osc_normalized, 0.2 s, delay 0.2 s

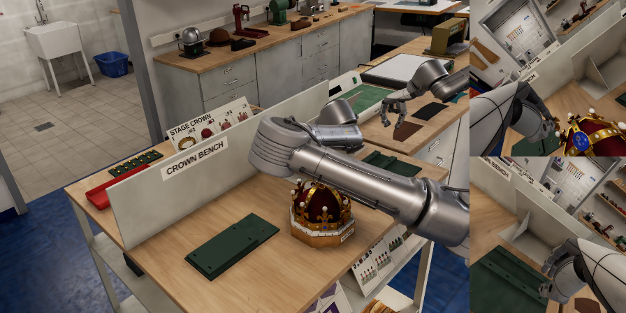R 571 -355 1100, -1 0 -100, 100 0 -1, 20, tips 16 33 134, 26 69 136, 7 69 135, -11 44 71. L 623 64 1127, 8 0 -100, -100 0 -8, 0, tips 18 -45 132, 18 -58 134, 7 -49 68, -12 -46 61. Base. Camera -81 898 1797, 68 -53 -50, -66 -74 -11

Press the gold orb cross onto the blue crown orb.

[0.000, 0.000, 0.000, 0.000, 0.000, 0.000, 0.62, 0.000, 0.000, 0.000, 0.000, 0.000, 0.000, 0.000, 0.000, 0.000, 0.000, 0.000, 0.000, -0.068, -0.054, -0.058, 0.000, 0.000, 0.000, 1.00, 0.000, 0.000, 0.000, 0.000, 0.000, 0.000, 0.000, 0.000, 0.000, 0.000, 0.000, 0.000, 0.000, 0.000, 0.000]
